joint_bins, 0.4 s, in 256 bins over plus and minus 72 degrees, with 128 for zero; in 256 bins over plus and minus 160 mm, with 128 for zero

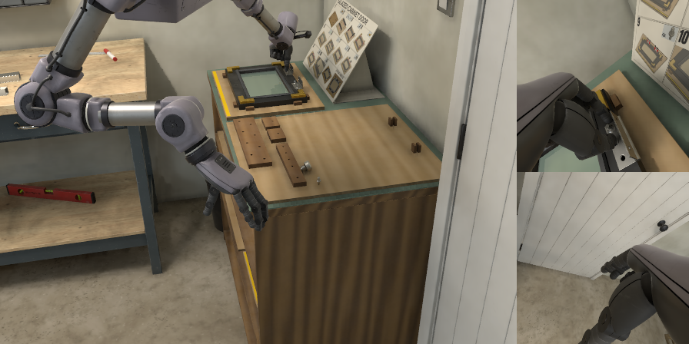R joints -42 14 136 0 -58 8, 256 -318 173, -1 -10 -100, 100 5 -2, 96, tips 15 -12 123, 26 105 124, 5 106 125, -16 106 122, -40 102 103. L joints -31 52 46 30 -41 110, 6 829 53, 0 1 -100, 50 -86 -1, 7, tips 16 -31 125, 22 -62 126, 5 -43 74, -11 -40 66, -27 -37 59. Torso joints 678. Base. Camera 652 -1211 843, -31 81 -51, 94 33 -4

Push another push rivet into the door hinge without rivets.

128 128 128 128 128 128 255 128 128 128 128 128 128 128 128 128 128 128 128 128 128 128 128 128 128 129 128 127 8 129 124 128 128 131 128 128 128 128 128 128 128 128 128 128 128 128 128 128
